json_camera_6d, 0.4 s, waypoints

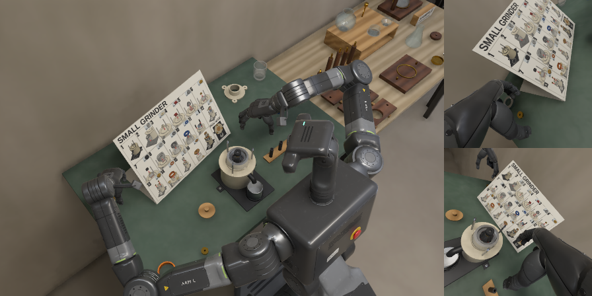R 121 -68 1349, 1 57 82, -95 -25 18, 86, tips 15 -4 124, 24 97 125, 6 97 125, -10 40 66, -22 39 59. L -337 142 1304, 2 57 82, 12 81 -57, 71, tips 15 -4 124, 23 -91 125, 6 -90 125, -10 -40 66, -21 -39 59. Base. Camera 2078, -1 -57 -82
{"right": {"position": [0.121, -0.068, 1.349], "rotation": [-0.309, 0.780, -0.545, -0.951, -0.249, 0.183], "gripper": 0.086, "thumb": [0.015, -0.004, 0.124], "index": [0.024, 0.097, 0.125], "middle": [0.006, 0.097, 0.125], "ring": [-0.010, 0.040, 0.066], "little": [-0.022, 0.039, 0.059]}, "left": {"position": [-0.337, 0.142, 1.304], "rotation": [0.993, -0.108, 0.049, 0.116, 0.814, -0.569], "gripper": 0.071, "thumb": [0.015, -0.004, 0.124], "index": [0.023, -0.091, 0.125], "middle": [0.006, -0.090, 0.125], "ring": [-0.010, -0.040, 0.066], "little": [-0.021, -0.039, 0.059]}, "base": [0.000, 0.000, 0.000]}

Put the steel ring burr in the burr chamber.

{"right": {"position": [0.191, -0.123, 1.396], "rotation": [-0.333, 0.771, -0.542, -0.943, -0.268, 0.198], "gripper": 0.087, "thumb": [0.015, -0.005, 0.124], "index": [0.024, 0.097, 0.125], "middle": [0.006, 0.098, 0.125], "ring": [-0.010, 0.040, 0.065], "little": [-0.021, 0.039, 0.059]}, "left": {"position": [-0.447, 0.103, 1.427], "rotation": [0.969, -0.206, 0.138, 0.248, 0.791, -0.559], "gripper": 0.073, "thumb": [0.015, -0.002, 0.124], "index": [0.023, -0.091, 0.125], "middle": [0.006, -0.091, 0.125], "ring": [-0.010, -0.040, 0.066], "little": [-0.021, -0.039, 0.060]}, "base": [0.000, 0.000, 0.000]}
